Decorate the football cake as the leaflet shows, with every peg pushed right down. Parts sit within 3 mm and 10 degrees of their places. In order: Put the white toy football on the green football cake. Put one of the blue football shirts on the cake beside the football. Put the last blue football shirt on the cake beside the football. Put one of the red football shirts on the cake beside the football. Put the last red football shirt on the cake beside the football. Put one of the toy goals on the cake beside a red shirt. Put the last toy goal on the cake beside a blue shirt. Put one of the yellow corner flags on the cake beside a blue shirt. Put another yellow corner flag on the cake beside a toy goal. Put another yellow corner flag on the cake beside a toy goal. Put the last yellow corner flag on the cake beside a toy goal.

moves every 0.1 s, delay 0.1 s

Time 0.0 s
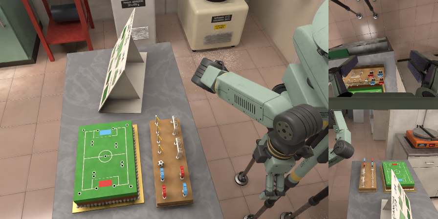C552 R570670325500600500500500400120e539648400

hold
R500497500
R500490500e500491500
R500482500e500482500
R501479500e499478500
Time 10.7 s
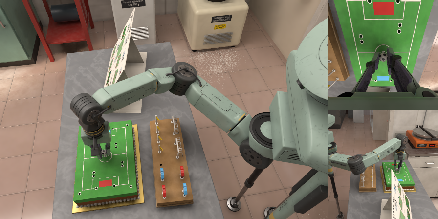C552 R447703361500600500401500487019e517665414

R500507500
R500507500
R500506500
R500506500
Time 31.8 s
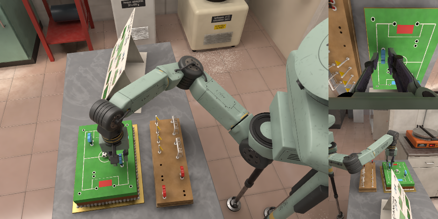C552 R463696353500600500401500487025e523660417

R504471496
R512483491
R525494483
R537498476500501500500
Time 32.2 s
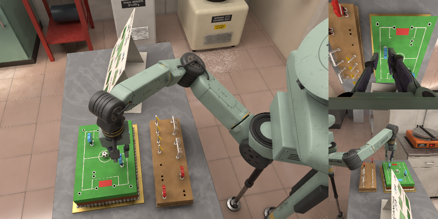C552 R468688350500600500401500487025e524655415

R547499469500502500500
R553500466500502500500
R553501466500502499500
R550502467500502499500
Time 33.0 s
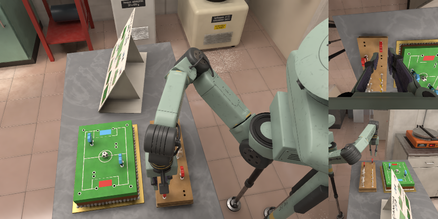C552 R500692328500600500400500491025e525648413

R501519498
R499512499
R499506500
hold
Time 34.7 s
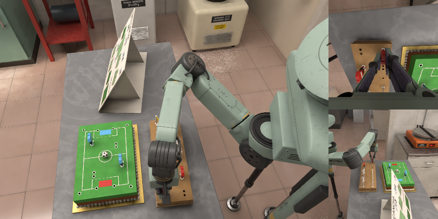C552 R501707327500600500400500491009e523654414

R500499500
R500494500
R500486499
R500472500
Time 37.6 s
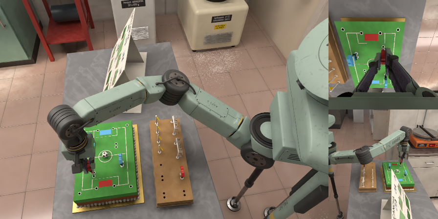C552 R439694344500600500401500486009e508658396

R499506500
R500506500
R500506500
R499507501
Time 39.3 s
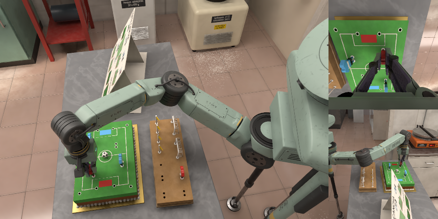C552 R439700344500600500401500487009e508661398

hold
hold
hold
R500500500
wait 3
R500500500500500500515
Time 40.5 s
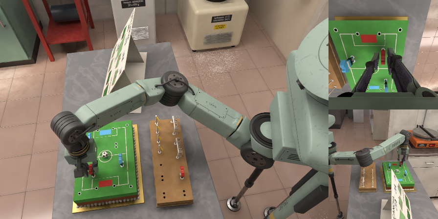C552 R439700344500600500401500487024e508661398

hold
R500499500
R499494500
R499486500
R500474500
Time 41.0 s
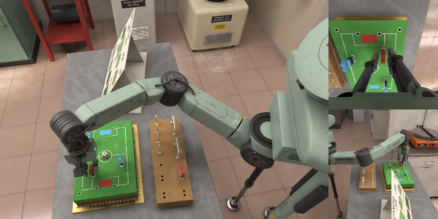C552 R439697344500600500401500487024e508660397

R505470499
R514479499
R526491501
R542497502
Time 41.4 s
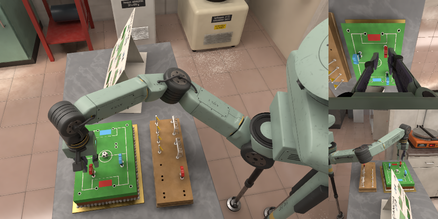C552 R444689343500600500401500487024e511655399

R555498502
R563499503500501499500
R566500503
R569501502500501499500
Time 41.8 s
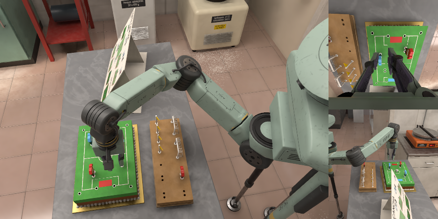C552 R469688344499600500401499488024e522653413

R569501501500501499500
R568500501
R566499501499501498500
R563500501499501498500
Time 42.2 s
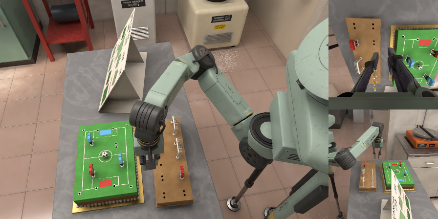C552 R496688344498600500401498489024e534652423

R559503501500501498500
R546507501500501498500
R531513500
R515521500
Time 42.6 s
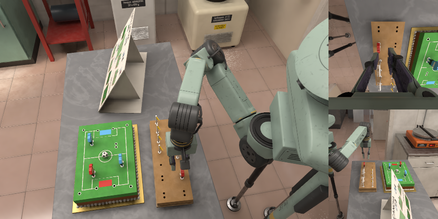C552 R515691344499600500400499490024e542652428

R506523500
R501517500
R500510500
hold
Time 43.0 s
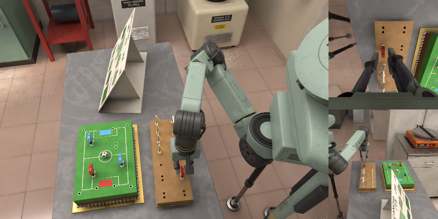C552 R517698344500600500400500490024e541655429

hold
hold
R500507499
R500515499
R500519500
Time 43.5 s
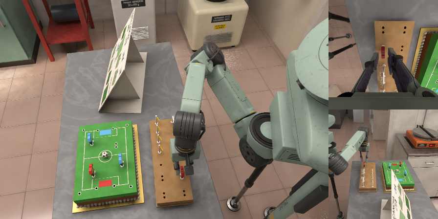C552 R517699344500600500400500490024e541655429

R500518500500500500496
R500513500
R500508500500500501483
hold
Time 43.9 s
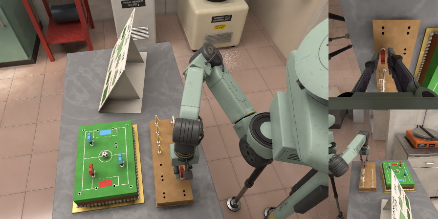C552 R517707344500600500400500490019e541658430

R500501500500500500500
R500500500
hold
hold
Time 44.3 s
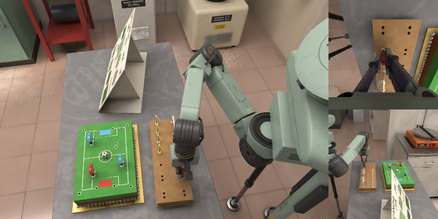C552 R517707344500600500400500490010e540658430

R500499500
R500493500
R500485499
R500471499
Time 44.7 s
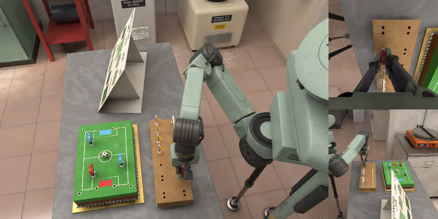C552 R517704344500600500400500491009e541657430

R498462500
R489466505
R478479510
R462490517
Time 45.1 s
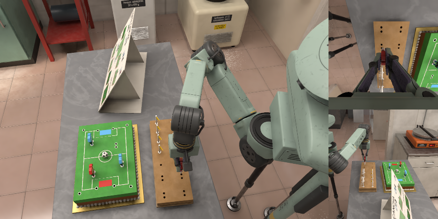C552 R513692346500600500400500491009e541654429

R449496522500499500500
R443500526
R440500527501499501500
R438501528501499501500e488505494
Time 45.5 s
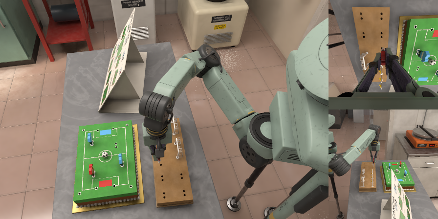C552 R491690356501600499401501489009e537658428

R437502529e492492490
R438502528500499501500e490490488
R442500526
R451500521501499502500
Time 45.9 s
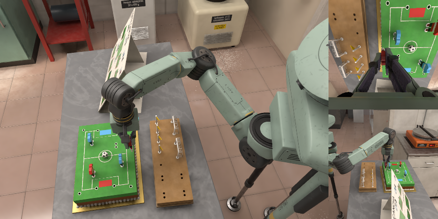C552 R466691368501600499401501488009e531657423

R464501516501499502500
R481500508
R492501503
R497504501
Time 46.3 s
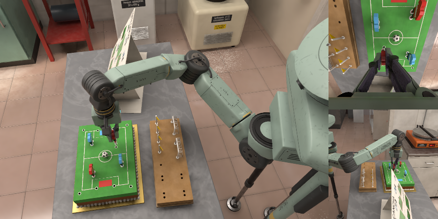C552 R456691372501600499401500487009e527657420

R499506501
R500505500
R500502500
hold
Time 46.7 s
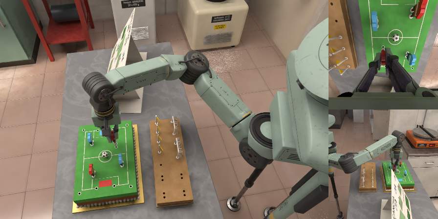C552 R456693372500600500401500487009e527658421

hold
R500501500
R499503500
R499505500
R499506499
R500506499
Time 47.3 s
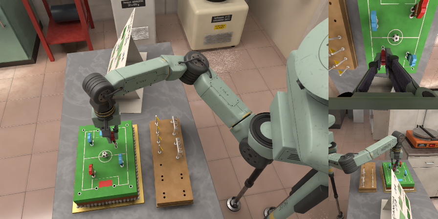C552 R455694372500600500401500487009e527659421

R500506500
R500506500
R499507500
R499507500
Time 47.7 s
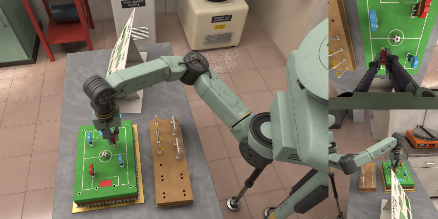C552 R456696372500600500401500487009e527660422

R499506500
R499506500
R499506500
R499506500
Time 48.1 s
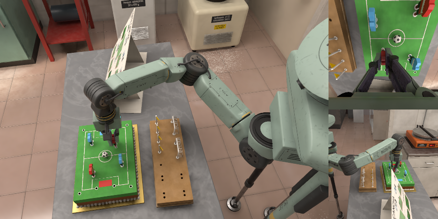C552 R456699372500600500401500487009e527661422

R499506500
R499505500
hold
hold
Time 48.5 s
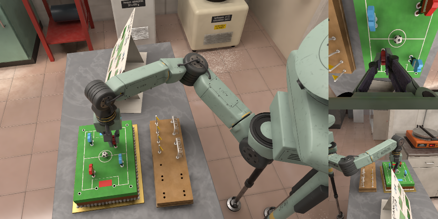C552 R456700372500600500401500487009e527662422

R499501500
hold
hold
hold
R500500500
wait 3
R500500500500500500515
hold
hold
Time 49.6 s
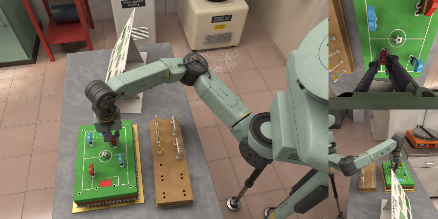C552 R456700372500600500401500487011e527662423

hold
hold
hold
hold
R500497500
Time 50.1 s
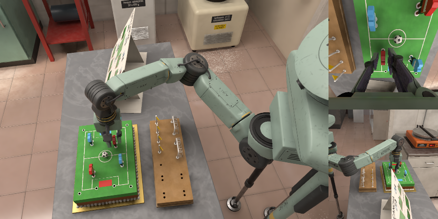C552 R456700372500600500401500487025e527662423

R499492499500500500510
R499480499
R501469500
R508472500500500499500
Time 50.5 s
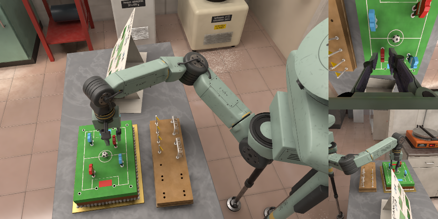C552 R455695372500600500401500487032e527660421

R516483500500500498500
R531494499501500497500
R545498499501501496500
R558500499501501494500
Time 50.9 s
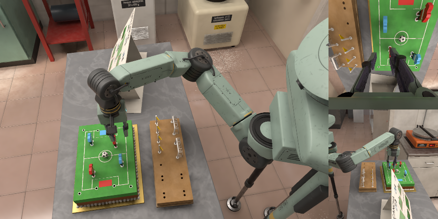C552 R467688372503600501401503488035e533655424

R563501499501501493500
R564501499501501492500
R565500499500502492500
R564499498500502492500
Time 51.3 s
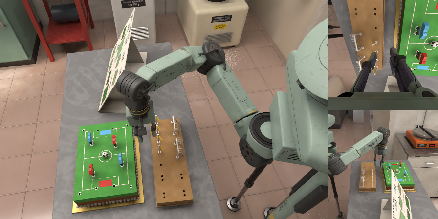C552 R493689371512599502401512489035e546655432

R559499498500501493500
R546503499500501494500
R532509500500501495500e517502507
R518517500e510505506
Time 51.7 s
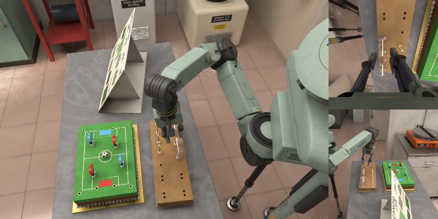C552 R513690370519598502402519491035e556655436

R508522500
R501519500
R499513500
hold
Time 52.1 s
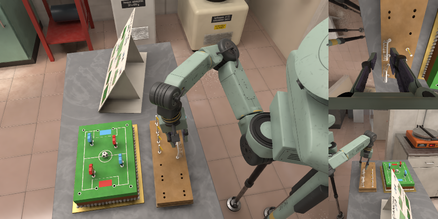C552 R514697370520598502402520491035e557658438

R500502500
hold
hold
R500508501
R500515501500499500500
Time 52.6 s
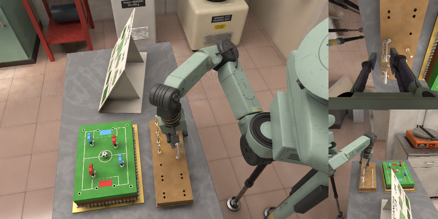C552 R514699370520598502402520491035e557659438

R500520501
R499519500500500500496e504500501
R500515500e505496500
R500508500500500500477
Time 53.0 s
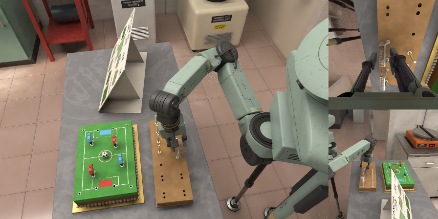C552 R514706370521598502403521491031e558660439

R500503500
hold
hold
hold
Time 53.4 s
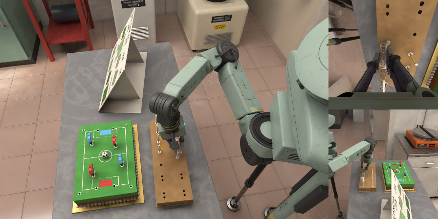C552 R514707370521598502403521490016e558661439

hold
R499499500500500500494
R499495500
R500488501
R500472501
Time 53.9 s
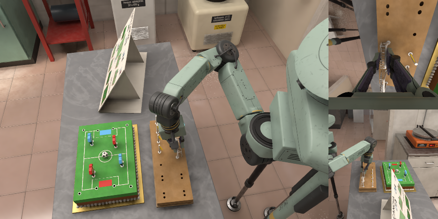C552 R514706370521598502403521490015e558660439

R499459500500501500500
R493454495500505500500
R485458489500511500500
R471471480500521500500e486467477
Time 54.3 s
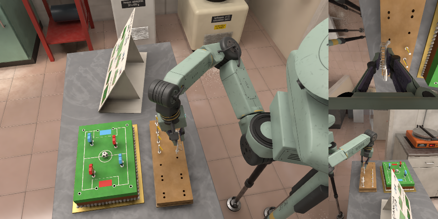C552 R512690369520598501402520495015e556651434

R459486473500530500500e473478476
R451496468500535500500e460495477
R447500465500538500500e453507477
R444501463500540501500e452510475
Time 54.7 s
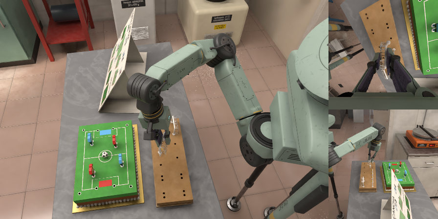C552 R495684358520598492409521536015e542646425

R444501464500539501500e456511474
R443502464500539501500e461507471
R443502465500539501500e465506469
R444501466500539501500e467505467
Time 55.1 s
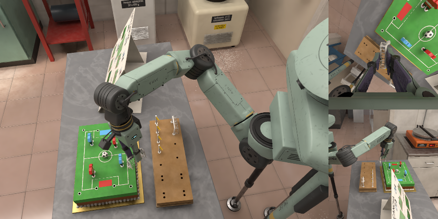C552 R475684346515598485436521574015e528649416

R449500468500536502500e472502467
R459504474500529502500e478504474
R472509481500520502500e483510483
R486517490500511501500e490514495
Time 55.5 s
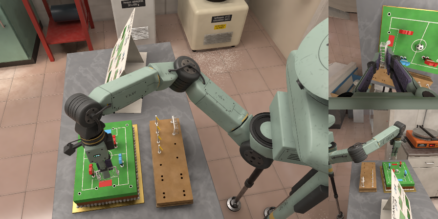C552 R453684333505598480481520596015e515652402

R494522495e495512502
R499519498
R500511500
R500505501
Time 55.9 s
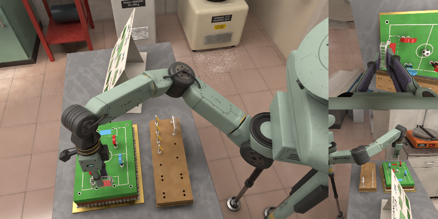C552 R451691331503598480487520597015e513655402

hold
hold
R500500499
hold
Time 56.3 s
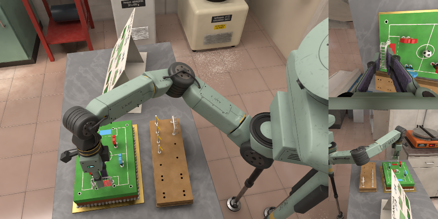C552 R451692331503598480487520597015e513655403

R500502499
R501504499
R501505499
R500505499
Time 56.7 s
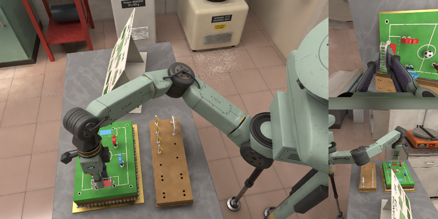C552 R451694331503598480487520597015e513656403

R500506500
R500506500
R500506501
R500506501
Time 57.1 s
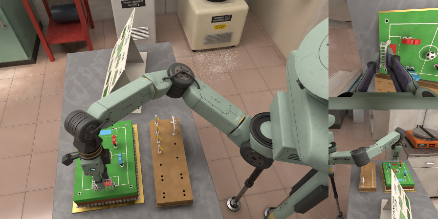C552 R451696331503598480487520597015e513657404

R500507500
R500507500
R500506500
R500506501
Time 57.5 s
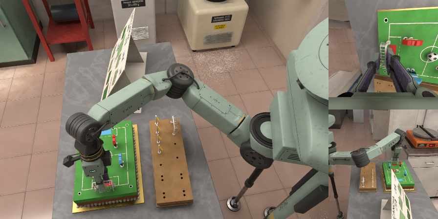C552 R451699331503598480487520597015e513658404

R500506501
R500505501
hold
R500503500
hold
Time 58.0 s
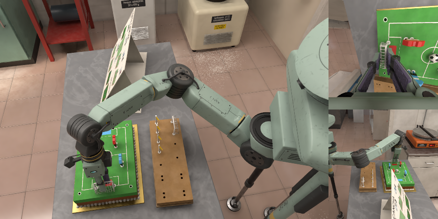C552 R451700331503598479487521597015e513659405

hold
R500500500
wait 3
R500500500500500500519
hold
hold
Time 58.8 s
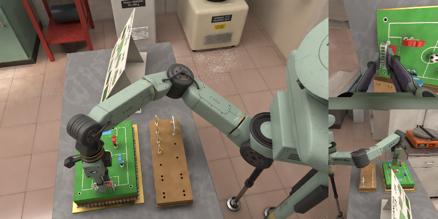C552 R451700331503598480487521597019e513659405

R500500500
hold
hold
hold
R500496500
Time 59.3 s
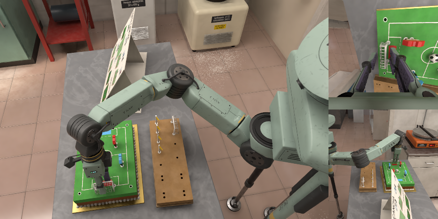C552 R451700331503598480487521597034e513659405

R500489499
R500476500500501500500
R502468503501502500500
R510473511502507500500
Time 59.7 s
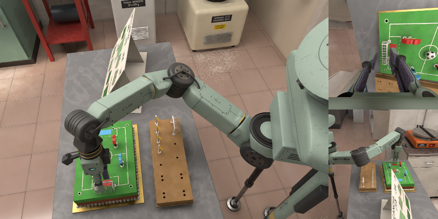C552 R451692331502598480488520597034e514655403

R518485519504514500500
R528495532506522500500e525494529
R536499541507528499500e532497536
R540500547507531498500e534501537
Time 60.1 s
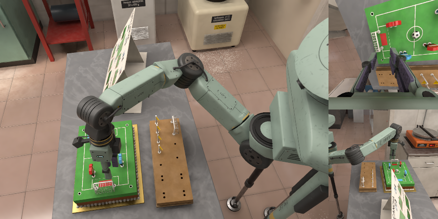C552 R462688343497599487516513598034e524651413

R540500548508533497500e536498533
R541501550508533496500e540493529
R542501550508533494500e545487525
R543500548507533493500
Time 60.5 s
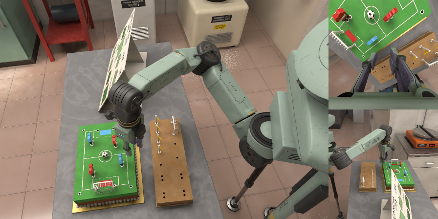C552 R479688362498600499559502581034e541648426

R545500548507534493500
R545500548506534492500e548494517
R544499548504533492500e543506519
R541499546503531491500e541507516
